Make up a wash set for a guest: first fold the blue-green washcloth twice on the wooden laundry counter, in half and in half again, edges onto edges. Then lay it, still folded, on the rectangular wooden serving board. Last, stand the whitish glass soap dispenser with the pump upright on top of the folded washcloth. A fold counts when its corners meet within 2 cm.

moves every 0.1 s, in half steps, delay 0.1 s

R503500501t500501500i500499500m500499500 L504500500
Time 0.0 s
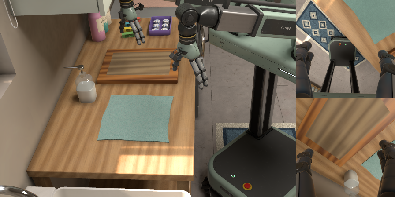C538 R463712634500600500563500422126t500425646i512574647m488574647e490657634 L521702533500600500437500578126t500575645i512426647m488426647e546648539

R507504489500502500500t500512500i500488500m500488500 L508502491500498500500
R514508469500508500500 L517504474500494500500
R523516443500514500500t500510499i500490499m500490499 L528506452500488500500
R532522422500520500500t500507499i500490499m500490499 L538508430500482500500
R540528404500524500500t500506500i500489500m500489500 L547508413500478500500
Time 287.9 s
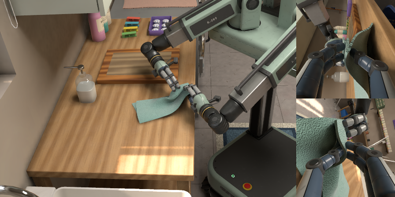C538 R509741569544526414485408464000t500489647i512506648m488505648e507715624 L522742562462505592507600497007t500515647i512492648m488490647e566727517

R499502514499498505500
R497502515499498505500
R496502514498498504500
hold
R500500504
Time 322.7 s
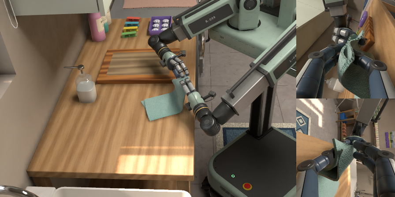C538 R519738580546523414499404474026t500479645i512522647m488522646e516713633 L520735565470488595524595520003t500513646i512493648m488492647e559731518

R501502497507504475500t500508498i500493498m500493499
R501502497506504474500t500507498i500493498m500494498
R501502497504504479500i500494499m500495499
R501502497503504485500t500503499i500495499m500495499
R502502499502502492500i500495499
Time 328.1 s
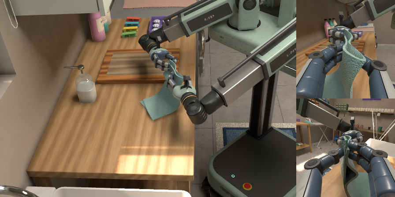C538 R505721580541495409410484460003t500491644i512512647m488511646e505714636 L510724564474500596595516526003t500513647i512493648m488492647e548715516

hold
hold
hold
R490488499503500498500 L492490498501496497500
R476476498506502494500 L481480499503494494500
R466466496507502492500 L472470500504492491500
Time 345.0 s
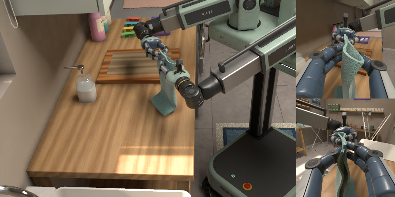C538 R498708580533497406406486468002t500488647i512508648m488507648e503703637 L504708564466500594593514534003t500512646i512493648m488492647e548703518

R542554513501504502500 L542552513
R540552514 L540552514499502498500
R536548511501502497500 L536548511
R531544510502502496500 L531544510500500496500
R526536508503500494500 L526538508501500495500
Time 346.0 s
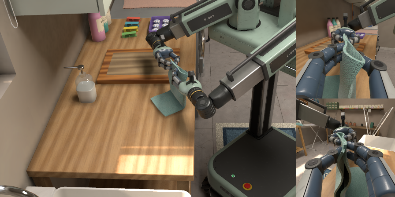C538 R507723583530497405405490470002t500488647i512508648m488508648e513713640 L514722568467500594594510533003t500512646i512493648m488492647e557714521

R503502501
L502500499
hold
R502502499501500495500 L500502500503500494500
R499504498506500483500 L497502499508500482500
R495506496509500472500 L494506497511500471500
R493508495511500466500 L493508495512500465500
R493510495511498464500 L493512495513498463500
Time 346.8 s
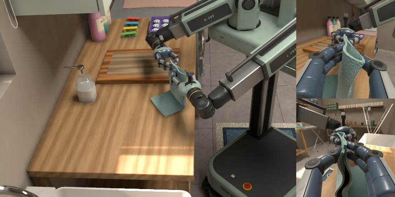C538 R506723583530497405405501470002t500488647i512508648m488508648e512714640 L513723567467500594594499533003t500512646i512493648m488492647e555714520

R491512496512498461500 L493512495513496463500
R490514494514500460500 L493516495514494460500
R490518494516502459500 L491518496514490460500
R489520493516504459500 L490520494513488458500
R489522493518506460500 L490522494513488458500
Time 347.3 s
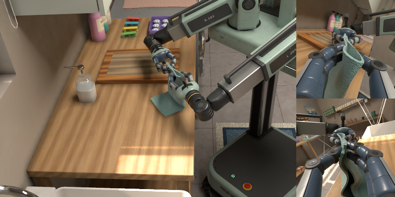C538 R504726582530498404409531471002t500488646i512508648m488507648e510716639 L510726566463501593588469535003t500512646i512493648m488492647e555717521

R489522493518506460500 L492524493512488456500
R490522494521506460500 L493524495510486457500
R488524495521508460500 L493524495507486457500
R488524495522508462500 L491524496507486457500
R488526495523508464500 L490526494507486457500
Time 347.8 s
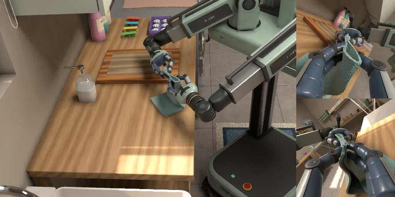C538 R501731581525503403422559482002t500488646i512508648m488507648e509717639 L508731565456506589570441539003t500512646i512493648m488492647e557717522

R489526493526508465500 L490526494506486458500
R489528493527508466500 L492528493503486457500
R489526493528508468500 L492526493501486458500
R490528494528508468500 L490528494501486458500
R489528493529508470500 L490528494500486459500
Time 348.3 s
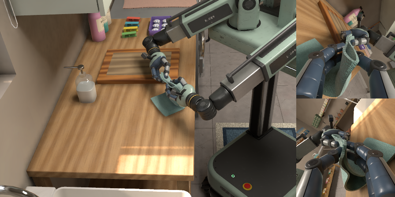C538 R498737579522515404439579499002t500489646i512508648m488507648e508716637 L505736564451518585544421543003t500512646i512492648m488492647e557716523

R491526492527506471500 L490528494499488462500
R491524492526506473500 L493526495498490464500
R493522495524504477500 L493522495498492469500
R493518495520504482500 L494518497499494473500
R496512498514502488500 L496512498500496479500
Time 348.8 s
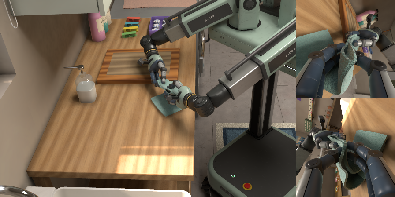C538 R495742578522529407456588517002t500489646i512508648m488507648e506714635 L502742563451532581519413545003t500512646i512492648m488491648e555714524

R499506498
L501504497
L502502499
hold
hold
R505492501491498508500 L507492501502504512500
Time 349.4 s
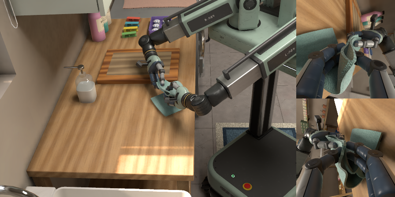C538 R494743578523532408460589521002t500489646i512508648m488507648e505714634 L502743563452535581512412545003t500512646i512492648m488491648e554713524

R509482504478494515500 L510484501504508528500
R512474505471492521500 L513474502506512538500
R514468504467492523500 L513468502508512542500
R512462505466492526500 L513464502506514543500
R512458505466490529500 L511460503506516543500
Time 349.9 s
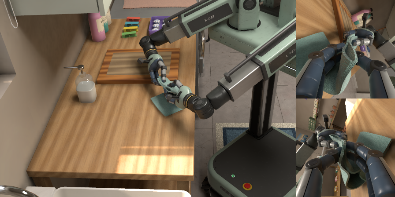C538 R496738578524518405447585503002t500488646i512508648m488507648e506716636 L503737563452520585536416541003t500512646i512492648m488491647e555716522

R512454505467490530500 L511454503504516544500
R509450504468490532500 L508448502502516545500
R506444503470490533500 L505444501500516544500
R505440501471490535500 L503440501498518545500
R504436500474490535500 L502436499495516544500
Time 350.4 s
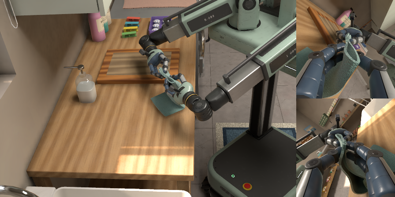C538 R497726579529503404430569481002t500488646i512508648m488507647e505714637 L505726564458505591565432534003t500512646i512492648m488492647e553714519

R504432500475492537500 L502434499493514543500
R502430499479496540500 L501430497490512543500
R502428499482500540500 L499428498488508544500
R496426498484502541500 L494426497487506542500
R491426496484504541500 L488426495487504542500
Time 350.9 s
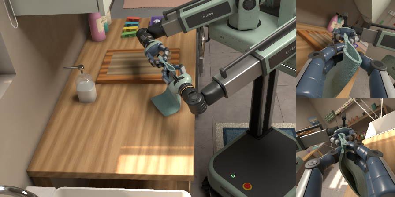C538 R497711579532498405414542470002t500488646i512508648m488507647e504705636 L504711564465501594585458532003t500512646i512492648m488492647e549705518

R484428493486504540500 L483428494486504540500
R481432490486504540500 L479432491486502540500
R473434490488502539500 L472436488488502539500
R467440487487502537500 L467440487489502536500
R461450483489502529500 L459450484490502531500
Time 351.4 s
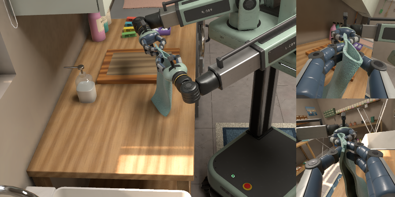C538 R492697577531498405406513469002t500488646i512508648m488507647e500693635 L499697562467500594594487533003t500512646i512492648m488492647e543693515

R454464480491502521500 L452462481492500523500
R443474477495502515500 L443474477496500516500
R436484472496502509500 L436484472497500511500
R433490471497502506500 L431490472
R433496471 L433496471
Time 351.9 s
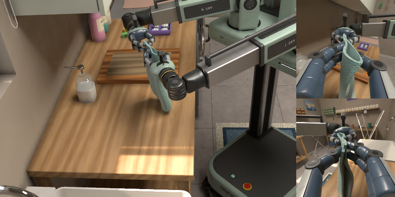C538 R480691572530497405405501470002t500488646i512508648m488507647e488689631 L486691557468500595595499532003t500512646i512492648m488492647e530688510

R439500473499500503500 L438500476501498502500
R444502474 L445502476
R453504478 L453504478
R463504484 L462504482
R475504489 L475504489
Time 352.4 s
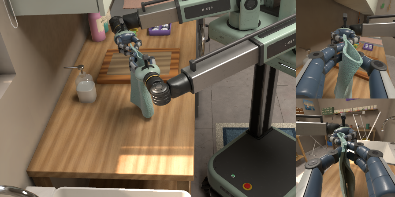C538 R468691568530497405405500470002t500488646i512508648m488507647e476690627 L474691552467500594594500533003t500512646i512492648m488492647e518689505

R487504494 L487504494
hold
hold
hold
hold
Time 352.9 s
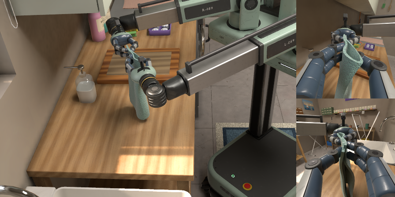C538 R465692567530497405405500470002t500488646i512508648m488507647e474690626 L472692551467500594594500533003t500512646i512492648m488492647e517689505

L502500499
hold
hold
hold
hold
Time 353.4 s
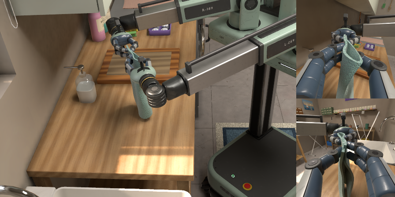C538 R465692567530497405405500470002t500488646i512508648m488507647e474690626 L472692551467500594594500533003t500512646i512492648m488492647e516689505

hold
hold
hold
hold
hold
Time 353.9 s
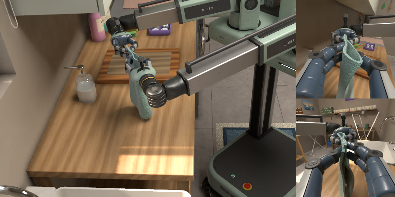C538 R465692567530497405405500470002t500488646i512508648m488507647e474690626 L472692551467500594594500533003t500512646i512492648m488492647e516689505

hold
hold
hold
hold
hold
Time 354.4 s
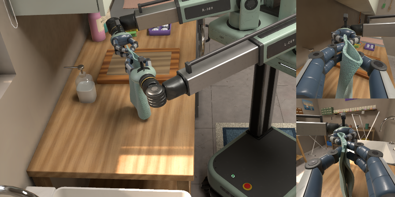C538 R465692567530497405405500470002t500488646i512508648m488507647e474690626 L472692551467500594594500533003t500512646i512492648m488492647e516689505

hold
hold
hold
R508506502499500503500 L510508501498500504500
R515514505499502505500 L515518503497500506500
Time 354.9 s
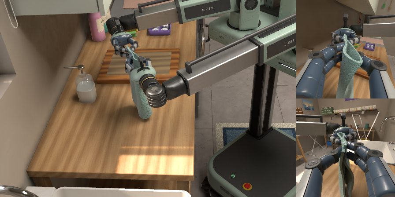C538 R466692567530497405405500470002t500488646i512508648m488507647e474690627 L472692551467500594594500533003t500512646i512492648m488492647e517690505

R521520509498502508500 L521522504495500507500
R526522508496500509500 L525524507496500509500
R532522512497500511500 L531522510496500509500
R537522513495500512500 L537522513495500512500
R544520516496500514500 L544520516495500512500
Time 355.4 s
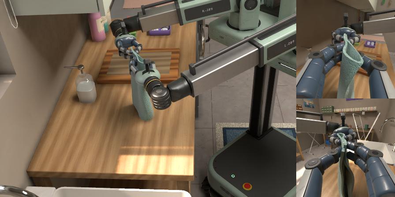C538 R471696569530497404405493471002t500488646i512508648m488507647e479694628 L477697553467500594594507533003t500512646i512492648m488492647e521693507

R549518518496500514500 L548518519496500514500
R552514519496500514500 L550514520496500514500
R553510520496500514500 L553510520495500512500
R554508522497500511500 L556508521495502512500
R556508521498500508500 L556508521496502509500
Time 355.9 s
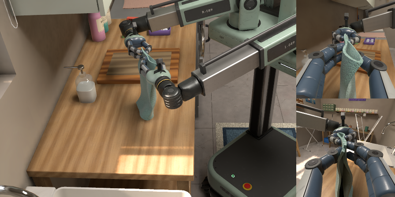C538 R481699573529497404406483472002t500488646i512508648m488507647e489696632 L487699557466500594593517533003t500512646i512492648m488492647e531695511

R556508521 L556508521
R556506521499498503500 L556508521
R556506521 L556506521
R555506519 L556506521
R553508520502500499500 L553508520502500499500
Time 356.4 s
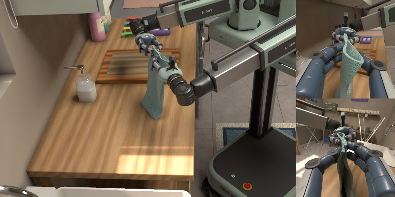C538 R492701578530497405406481471002t500488646i512508648m488507647e500697635 L498701562467500594593519532003t500512646i512492648m488492647e542696515

R550510520501500495500 L549510518502500496500
R547512517502498492500 L547512517502500492500
R543514515505498488500 L543516515504500486500
R537520513506498483500 L537522513505500481500
R535526512508498477500 L534528511509500476500
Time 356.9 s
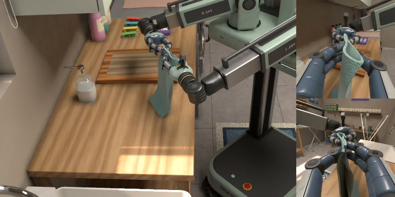C538 R501703581530497405405488471002t500488646i512508648m488507647e509698638 L507704566467501594594512533003t500512646i512493648m488492647e551698519

R528534509510498469500 L528532509511500471500
R522538506511498464500 L525538507512500465500
R515542503512498461500 L515540503513500463500
R509542500514496460500 L510544501514500460500
R506544499515496457500 L506546499515498457500
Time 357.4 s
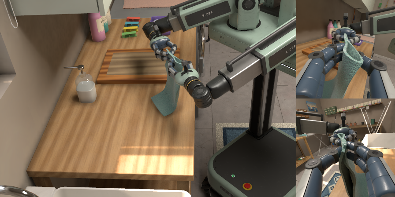C538 R505711583530497405406515470002t500488646i512507648m488507647e512704639 L511711567466500594593485533003t500512646i512493648m488492647e555705520

R503544498515496457500 L503546498516498456500
R501546497515496454500 L502546496515498454500
R497546495515496454500 L498546497515498454500
R494544494516496456500 L494544494515498457500
R492540493516498459500 L492540493516498459500
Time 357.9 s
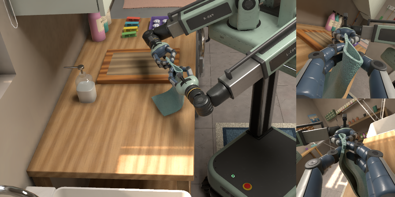C538 R504720582532497405417548470002t500488646i512507648m488507647e509712638 L510721566465500594583453531003t500512646i512493648m488492647e554712520

R490534494514498464500 L493534495514498464500
R493526495511498471500 L495526496510498469500
R496516498508498482500 L498516497505498481500
hold
R502504499501500497500 L502504499
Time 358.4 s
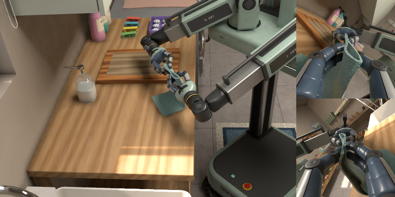C538 R502725581533497406429565473002t500488646i512507648m488507647e507716638 L509726565464501593571436528003t500512646i512492648m488492647e553716519

hold
hold
hold
R496506498505502488500 L496506498506500487500
R488514495509502476500 L488514495511500475500
R482522492514504469500 L482522492512498465500
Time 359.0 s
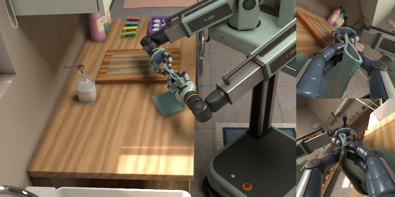C538 R502726581532497405431568475002t500488646i512507648m488507647e506717638 L508726565464501593569433527003t500512646i512492648m488492647e552717519

R481528490516504468500 L478526490510498465500
R481530490518506467500 L478528490507496464500
R481532490519508469500 L477532488504494463500
R480534489523510471500 L477534488500492463500
R482536489526510473500 L477536488497492463500
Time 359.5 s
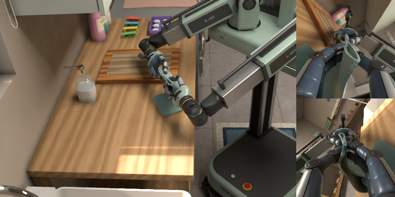C538 R497732579528502404448585486002t500488646i512507648m488507647e504720637 L503732563462505592548416524003t500512646i512492648m488492647e548720517

R483538491530510476500 L480538489493492463500
R484538493533512477500 L482540489488492463500
R487538494533512481500 L484538493485492465500
R490538494535512485500 L487538494481492467500
R493538495534510487500 L490536494480492470500
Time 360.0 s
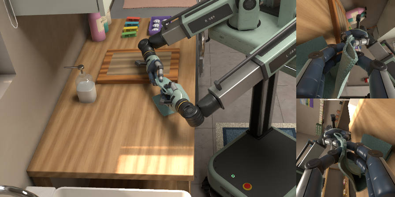C538 R492741577522520405465593512002t500489646i512507648m488507647e504718635 L498741561461523589520408533003t500512646i512492648m488491647e545718517

R494534494533508490500 L493534495480492472500
R497530495531506494500 L494532497479492475500
R498526497528504496500 L494528497482494480500
R499520498520504498500 L496520498485496486500
R499514498512504498500 L499514498490496490500
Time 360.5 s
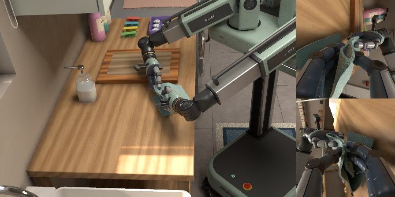C538 R491747576519538410470590531002t500489646i512508648m488507647e504714632 L496747560462540583504411545003t500512646i512492648m488491648e543715520

R502508499506502499500
L502504499
hold
R502500499
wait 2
R503500501
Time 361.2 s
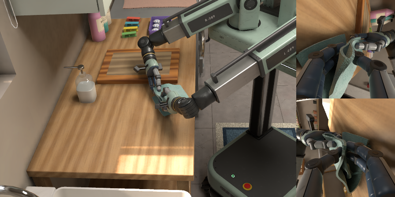C538 R491749576519541411471589535002t500489646i512508648m488507647e504713631 L496748560462544581500412548003t500512646i512492648m488491648e542714520

hold
hold
R503498501
hold
hold
R503500501
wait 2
R504490502490498503500 L506490499506504510500
R505480504479494507500 L508480498514506520500
R507470505467492512500 L511470499519508529500
R510466506464492514500 L512464500521508532500
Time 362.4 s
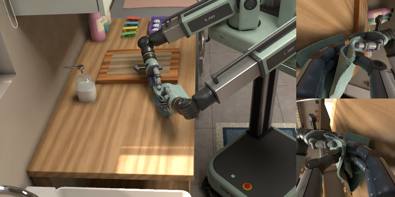C538 R491746577520533408468591526002t500489646i512508648m488507647e504715633 L497746560461536585509410543003t500512646i512492648m488491648e543716519

R515462505462490517500 L515460503521510536500
R517458506461490520500 L520456507520510539500
R518454508461488525500 L523454508516512544500
R521452509461488529500 L526454508512512546500
R523454508463486532500 L527454510509512548500
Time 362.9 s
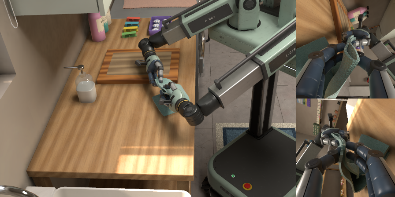C538 R494737578523513404455589501002t500488646i512508648m488507647e504718636 L500737561460515591535411530003t500512646i512492648m488491647e546719517

R524454509467486535500 L527456510506512547500
R524456509471488537500 L527458510502510547500
R524458509473490538500 L527460510496508546500
R526460508479494540500 L527462510492506546500
R524462509483496542500 L527462510488504544500
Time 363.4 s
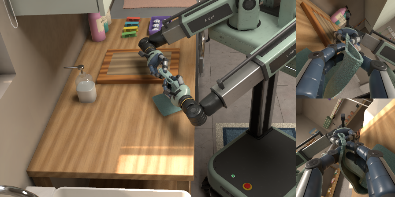C538 R498727580530498405434572478002t500488646i512508648m488507647e505717637 L505727564465501594565428526003t500512646i512492648m488492647e549717518

R523464508484498544500 L526466508485502543500
R520470507484500541500 L523470508486500540500
R517476506486500536500 L517478506488500535500
R514482504489500529500 L514482504490500531500
hold
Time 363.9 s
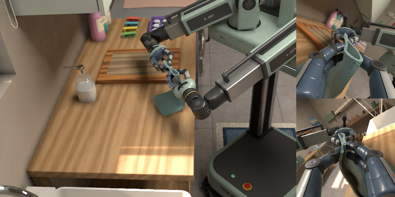C538 R502721581532497405417547471002t500488646i512508648m488507647e508712638 L509721565465500594582452531003t500512646i512492648m488492647e553712519

R505494501496500509500 L505494501497500511500
hold
R503500501
hold
hold
R503502498501500502500
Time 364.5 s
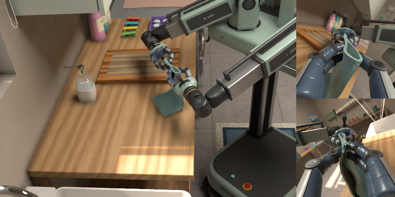C538 R503720581532497405414541470002t500488646i512508648m488507647e508711638 L509719566465500594585458532003t500512646i512492648m488492647e553712520

Rt500512495
R503500501t500505497i500497497m500498498
R503500501503502501500t500492499i500510499m500511500
Rt500484499i500519499m500519499
R503502501t500483499i500519499m500519499
R505504501500500500500t500489500i500513500m500513500
Rt500496500m500505500
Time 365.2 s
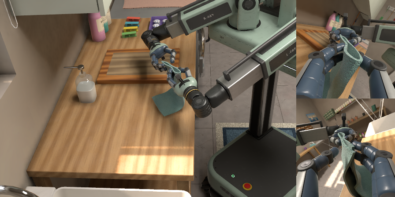C538 R503720582531498405414542471035t500473645i512525646m488525646e509711639 L509719566465500594585458532003t500512646i512492648m488492647e553712520

R507508501i500502500
R510514501503498501500
R512522500
R514528501505496501500
R515534498508496502500
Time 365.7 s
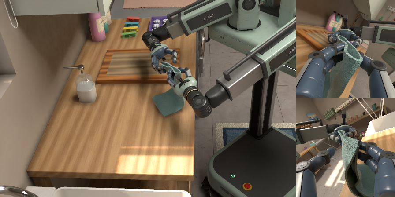C538 R504722582532499405414542471040t500471645i512528646m488528647e509713639 L509719566465500594585458532003t500512646i512492648m488492647e553712520

R514538497509496504500
R513540495512498505500
R512542493515498505500
R514544492516496504500
R517544493515494503500
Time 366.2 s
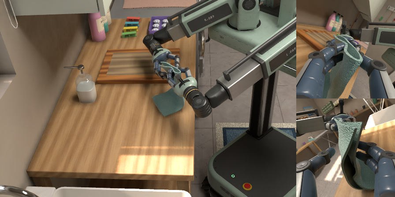C538 R506730581534507406414542472040t500471645i512528646m488528647e510715637 L509719566465500594585458532003t500512646i512492648m488492647e553712520

R519542494516494500500
R519538494517496497500
R520532495515496494500
R520524495514498492500
R521518497515500489500
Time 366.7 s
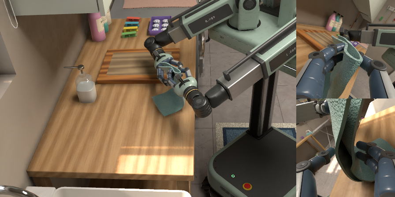C538 R510739580538517409415546474040t500471645i512528646m488528647e511717635 L509719566465500594585458532003t500512646i512492648m488492647e553712520

R520512498514500488500
R516508500
R509504500504500495500
hold
hold
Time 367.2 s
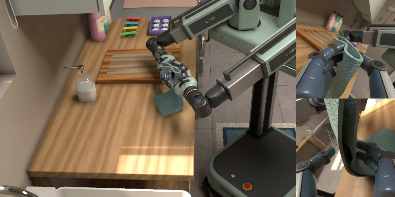C538 R512741580539521410419553477040t500471645i512528646m488528647e513716635 L509719566465500594585458532003t500512646i512492648m488492647e553712520

hold
hold
hold
hold
hold
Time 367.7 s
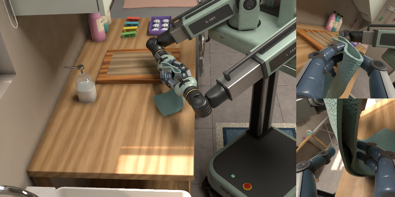C538 R512741580539521410419553477040t500471645i512528646m488528647e513716635 L509719566465500594585458532003t500512646i512492648m488492647e553712520

R507502501505500493500 L502508499502500496500
R512504500510500485500 L498516497502502492500
R513504499514500480500 L495524496503502489500
R513504499516502479500 L494526497503502489500
R512504500519502480500 L494528497504502491500
